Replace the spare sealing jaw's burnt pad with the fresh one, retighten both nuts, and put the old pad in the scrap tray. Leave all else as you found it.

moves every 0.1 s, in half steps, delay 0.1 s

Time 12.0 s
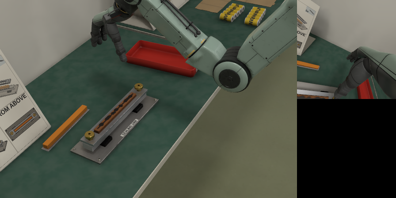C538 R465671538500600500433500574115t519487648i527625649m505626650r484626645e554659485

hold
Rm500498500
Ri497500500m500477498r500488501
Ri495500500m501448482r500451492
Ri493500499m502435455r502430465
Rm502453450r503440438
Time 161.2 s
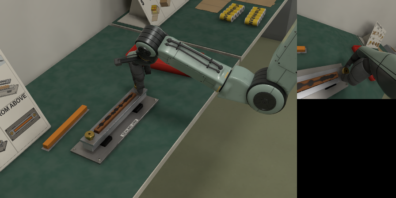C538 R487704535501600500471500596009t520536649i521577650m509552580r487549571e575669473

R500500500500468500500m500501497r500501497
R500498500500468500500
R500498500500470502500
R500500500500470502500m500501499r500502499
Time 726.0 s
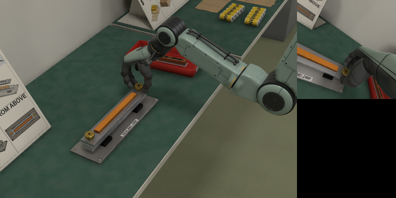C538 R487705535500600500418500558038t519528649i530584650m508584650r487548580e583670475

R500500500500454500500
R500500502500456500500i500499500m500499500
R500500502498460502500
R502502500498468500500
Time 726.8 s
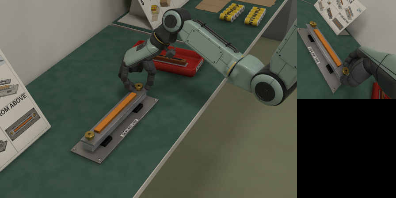C538 R487705535500600500401500511036t519528649i530583650m508583650r487548580e580668481

Rt500502500m500499500
Rt500503499
Rt500507499i500498500m500497499r500500498
Rt500502500m500498500r500500499
Rt500504500i500495500m500495500r499500500
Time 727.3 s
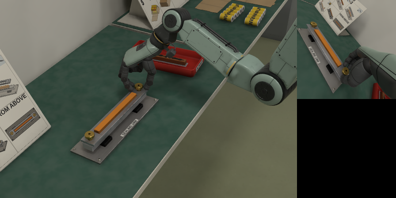C538 R487705535500600500401500511029t520533648i530582650m508581649r487548579e580668481

Ri500493500m500492500r500500501
Rt500503500m500495500
Rt500498500i500496500m500495500
Rt500502500i500499500m500499500
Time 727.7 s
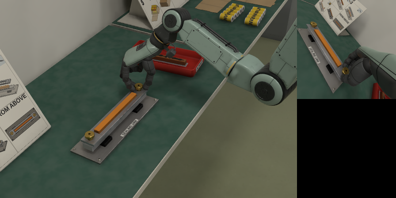C538 R487705535500600500401500511023t519533649i531576650m508575650r487548580e580668481

Rt501509498i500497499m500496498r500500498
Rt501516496i499494498m500493497r500500496
Rt501517495i499492497m500492496
Rt501517495i499491497m500491496r500500496
R500500498500502500500m500491497r500500497
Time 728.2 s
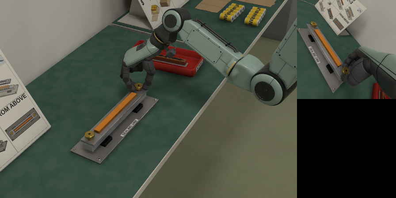C538 R487705535500600500401500511019t520536648i531575649m508574649r487549575e580668481

R500500498500506500500r500500497
R500500500500510500500i498492498r500501497
R500500500500514500500
R498500500500520500500r500501497
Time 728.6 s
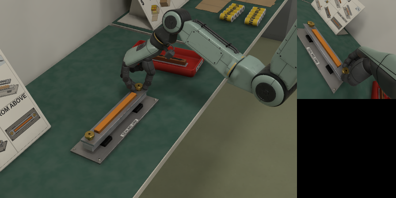C538 R487705535500600500402500519019t519536648i531575650m508574650r487549572e581669480

R498500500500524500500
R500500500500526500500t503516496r500501497
R500500500500528500500
R500500500500530500500
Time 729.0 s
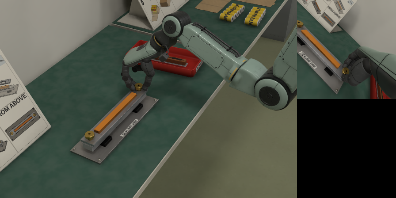C538 R487705535500600500407500537019t517536648i530573649m508574650r487550568e582670477

R500500500500530500500t506517495i499494498m499491496r500501499
R500500500500530500500
R500500500500528500500
R500500500500528500500
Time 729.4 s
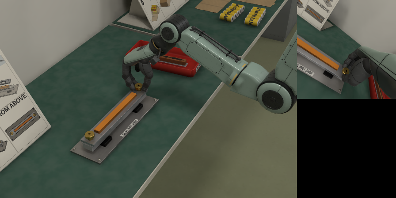C538 R487705535500600499418500557018t517536648i531573649m508574650r487551567e583670474

R500500500502530500500
R500500500502530498500t508517495
R500498500500530498500
R500498500500530500500
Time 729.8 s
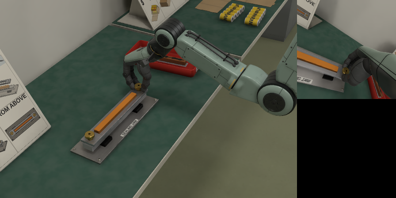C538 R487705535500600500433500574019t518537648i531574649m508574650r487551567e582670473

R500500500500530500500
R500500500500530500500
R500500500500530500500
R500500500500530498500
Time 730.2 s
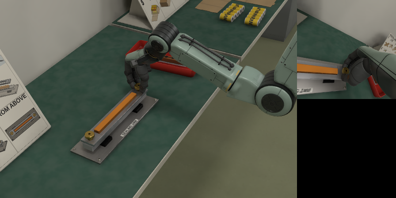C538 R487705535500600500452500588018t519537648i531574649m508574650r487551567e580670472

R498500500500528498500
R500500500500528500500
R500500500500526500500
R500500500500522500500
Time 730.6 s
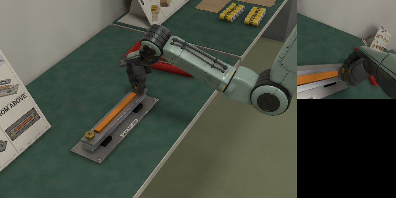C538 R487705535500600500471500596018t519537648i531574649m508574650r487551567e576669472

R500500500500520500500
R500500500500514498500
R500500500500510498500
hold
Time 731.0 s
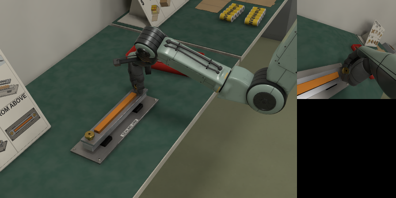C538 R487705535500600500482500598018t519537648i531574649m508574650r487551567e574668473

hold
R500500500500502500500
hold
hold
Rt507516496i498493498
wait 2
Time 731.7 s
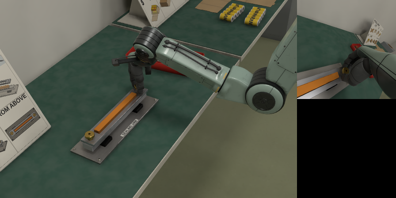C538 R487705535500600500483500598019t520537648i530574649m508574650r487551567e574668473

hold
hold
hold
hold
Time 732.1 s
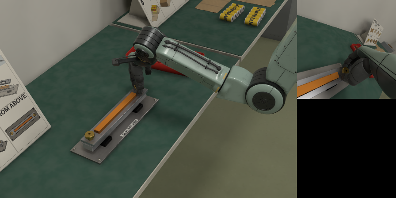C538 R487705535500600500483500599019t521537648i530574650m508574650r487551567e574668473

hold
Rt503510497i499495498m500495498
Rt500502500i500499500m500499500
Rt500499500i500501500m500501500
hold
Rt501499500i500501500m500501500
Ri500501500m500501500
Rt501496500i500504500m500504500
Rt500493500i500507500m500509500r500498505
Rt499492500i500506500m500507500r500499506
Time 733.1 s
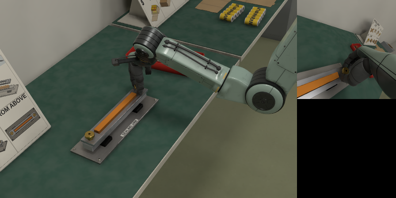C538 R487705535500600500483500599026t521533649i530578650m508578650r487551568e573668473

Rt499494500i500503500r500499506
Rt499496500r500499507
hold
R500500500500498500500t499501500m500499500r500499505
